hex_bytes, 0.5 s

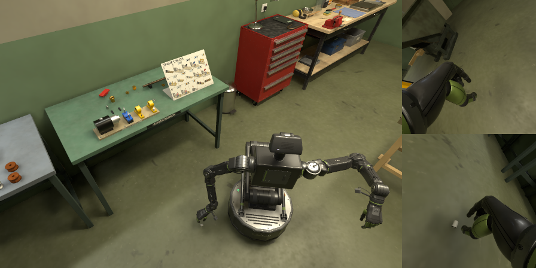R 6 1900 849, -1 100 0, -95 -1 -31, 14, tips 15 27 125, 15 67 125, 7 44 74, -10 40 66, -21 39 60. L 927 1289 565, 0 100 -1, 28 1 96, 17, tips 15 -24 124, 15 -69 126, 7 -44 74, -10 -41 66, -21 -39 59. Base. Camera 1980, 0 71 71, 100 0 0

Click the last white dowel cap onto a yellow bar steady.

83F8109CF8237FE713BBE80379F8007FF860809800800800800800800800800800800800800800800800D18800800800800800800800800800800800800800800800800800800
